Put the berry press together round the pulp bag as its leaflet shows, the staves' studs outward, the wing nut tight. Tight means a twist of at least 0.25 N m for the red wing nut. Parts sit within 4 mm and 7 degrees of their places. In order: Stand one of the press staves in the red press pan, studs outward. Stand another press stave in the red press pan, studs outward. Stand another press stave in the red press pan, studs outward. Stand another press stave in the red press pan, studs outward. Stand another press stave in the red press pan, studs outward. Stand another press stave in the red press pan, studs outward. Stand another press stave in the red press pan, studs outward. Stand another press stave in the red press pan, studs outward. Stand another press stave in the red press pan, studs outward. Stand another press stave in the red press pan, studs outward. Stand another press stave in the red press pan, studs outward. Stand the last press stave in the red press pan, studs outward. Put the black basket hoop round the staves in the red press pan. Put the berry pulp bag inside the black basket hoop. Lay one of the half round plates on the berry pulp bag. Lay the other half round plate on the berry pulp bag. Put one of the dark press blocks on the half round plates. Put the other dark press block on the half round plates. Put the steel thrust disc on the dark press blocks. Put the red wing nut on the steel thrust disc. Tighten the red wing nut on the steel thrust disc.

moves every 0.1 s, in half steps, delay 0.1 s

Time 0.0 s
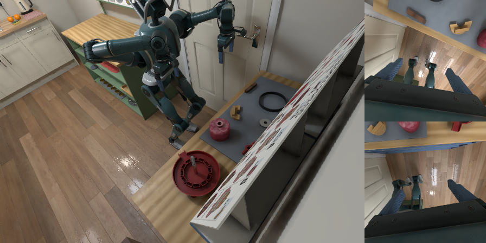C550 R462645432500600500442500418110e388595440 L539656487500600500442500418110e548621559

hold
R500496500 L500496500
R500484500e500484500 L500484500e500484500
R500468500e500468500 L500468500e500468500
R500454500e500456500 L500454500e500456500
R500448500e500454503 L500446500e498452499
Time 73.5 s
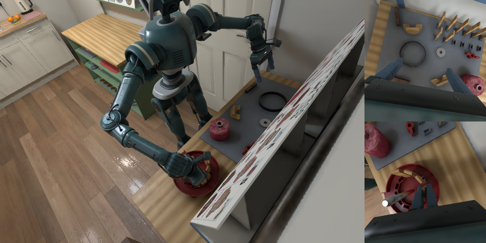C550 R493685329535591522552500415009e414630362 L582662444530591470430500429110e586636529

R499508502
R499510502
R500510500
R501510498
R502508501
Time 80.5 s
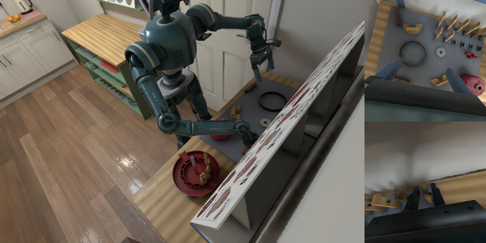C550 R567696336556562445430500428024e462651373 L582662444530591470430500429110e586636529

hold
hold
hold
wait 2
R500494500
R500488500
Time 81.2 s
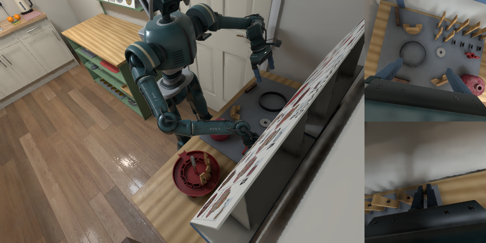C550 R567696336556562445430500428009e462651373 L582662444530591470430500429110e586636529

R500484500
R499482502
R493478508
R485474514e483488486
R475468523
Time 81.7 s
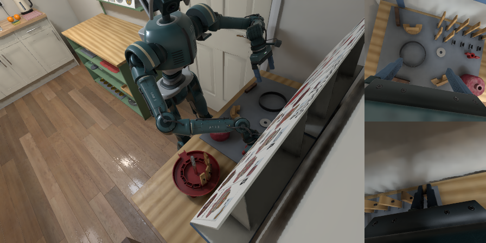C550 R566691337556562445430500428009e461649372 L582662444530591470430500429110e586636529

R470464529
R465460533
R463458536
R459456539
R455456539
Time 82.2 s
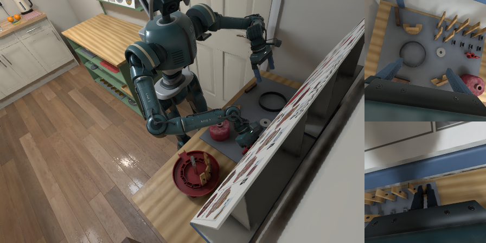C550 R556679347557562445430500428009e450647367 L582662444530591470430500429110e586636529

R449454533500496500500e455480481
R444454525500492500500e445472480
R435454509500484500500
R427452495502478501500
R418456483502472501500
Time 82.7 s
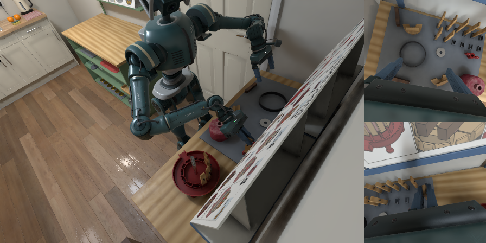C550 R540667351562562451438500421009e433639362 L582662444530591470430500429110e586636529

R413458475500468500500
R410458472500466500500
R413456471500466500500
R414462469500466500500
R413466466500466500500
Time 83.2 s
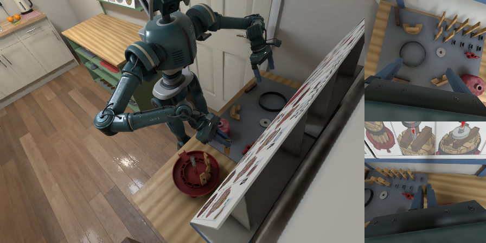C550 R517657345573562472464500407009e402626366 L582662444530591470430500429110e586636529

R414472457500470500500
R413478450500472500500
R417488443500472500500
R421498441500472500500
R428516445500474500500
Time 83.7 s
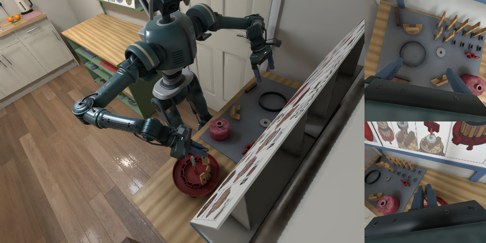C550 R495652331578562491489500401009e387618374 L582662444530591470430500429110e586636529

R438538455500478500500
R462558474500484500500
R483572493500490500500
R498578503500494500500
R503574506
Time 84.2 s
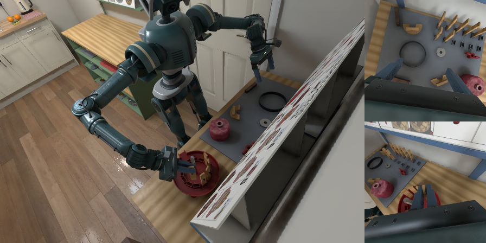C550 R486665325579562501501500400009e387619374 L582662444530591470430500429110e586636529

R505564507500498500500
R502552504
R502540501
R502532501
R500524500
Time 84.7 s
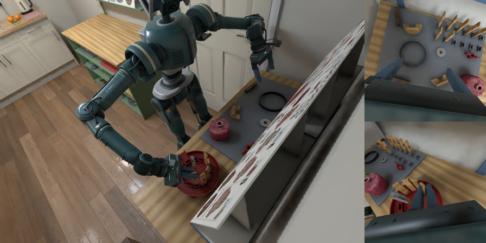C550 R487680326579562503503500400009e390623372 L582662444530591470430500429110e586636529

R500518500
R500510500
hold
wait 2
R500500500
R500504500
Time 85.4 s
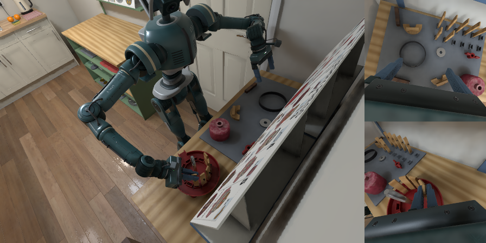C550 R486683326579562502503500400009e390624372 L582662444530591470430500429110e586636529

R497508501
R497510501
R498510499
R501510498
R498510499
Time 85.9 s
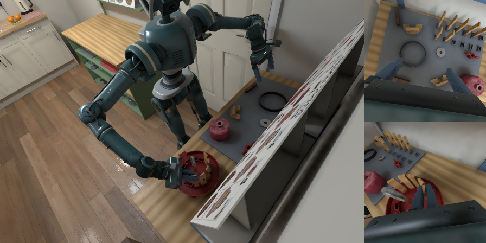C550 R486685326579562502503500400009e391625372 L582662444530591470430500429110e586636529

R500508500
R499508502
R500510500
R500508500
R500506500
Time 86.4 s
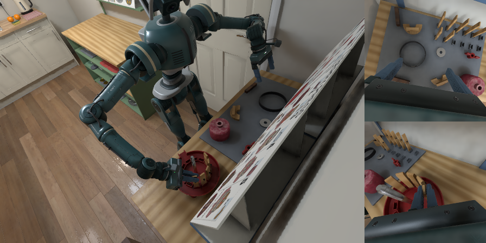C550 R486687326579562502503500400009e391626372 L582662444530591470430500429110e586636529

R500506500
R500506500
hold
R500502500
R500504500
hold
R500500500
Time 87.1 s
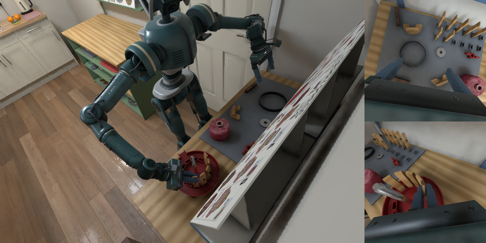C550 R486688326579562502503500400009e391626372 L582662444530591470430500429110e586636529

hold
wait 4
R500500500500500500514
R499500502500500500510
hold
R500500500
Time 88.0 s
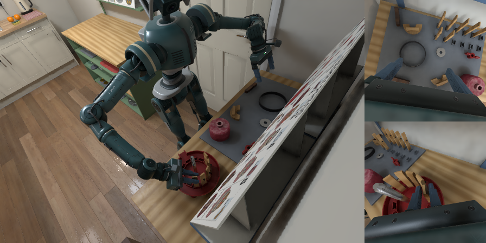C550 R486688326579562502503500400023e391626372 L582662444530591470430500429110e586636529

hold
hold
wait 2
R500492500
R500484500
R498472499
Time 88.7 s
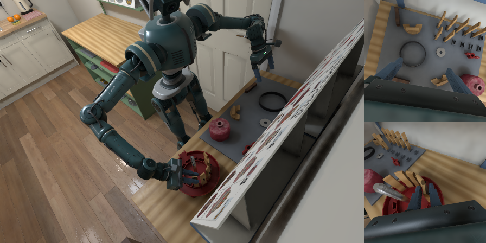C550 R486687326579562502503500400019e391626372 L582662444530591470430500429110e586636529

R498464499
R500456500
R503450502500502500505
R506438501500506500500
R510430506500510500505
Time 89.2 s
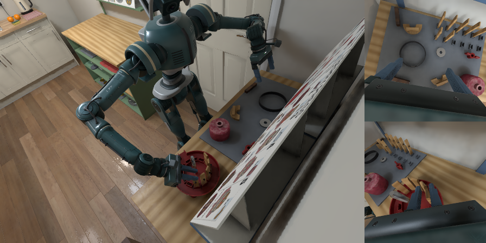C550 R486678326579562502502500400024e389623373 L582662444530591470430500429110e586636529

R529426519500518500500
R546432533500524500500
R562454545500526500500
R571478550500528500500
R579492552500528500500
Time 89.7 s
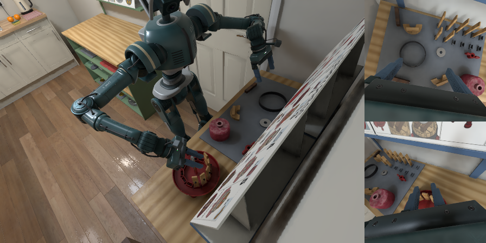C550 R497661334577562487483500401029e388620373 L582662444530591470430500429110e586636529

R583500552500528500500
R585506549501528498500
R587512545501528498500
R589518542501528498500e600552467
R590526540500526500500
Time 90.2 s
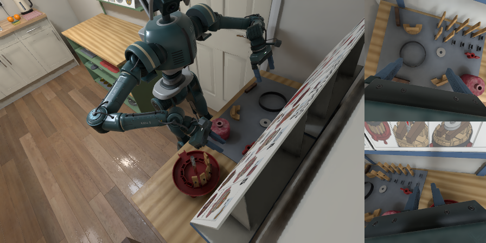C550 R519662347572562468460500408029e408632365 L582662444530591471430500429110e586636529

R590530536500524500500
R590536533500524500500
R590536533498522499500
R591536534498522499500
R587536529500520500500
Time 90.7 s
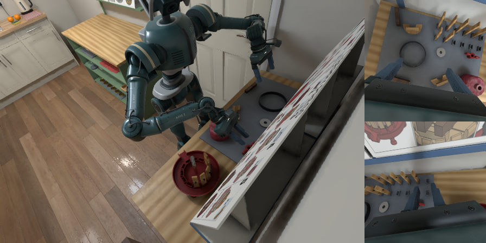C550 R543670356564562454441500419029e439646365 L582662444530591470430500429110e586637529

R583538524500518500500e604526532
R572538511500514500500e584516530
R561540498500510500500
R548540484500506500500
R539536476
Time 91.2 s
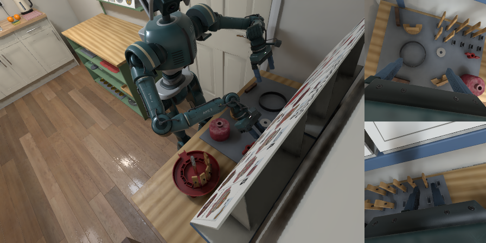C550 R563680360557562445430500428029e460651372 L582662444530591471430500429110e586637529

R533536471
R530536469500500500500
R529534470
R529534470
R529532470
